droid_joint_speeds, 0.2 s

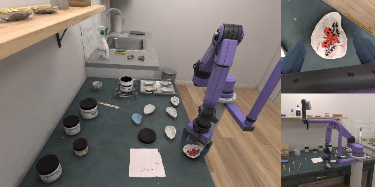R joints -3 -73 42 133 0 6 35, 194 266 39, 0 -1 -100, -67 75 0, 94. Camera 471 735 618, -3 -84 -54, -100 0 6

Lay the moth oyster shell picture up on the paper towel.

[0.00, 0.00, 0.29, -0.09, -0.01, -0.21, 0.01, 0.00]
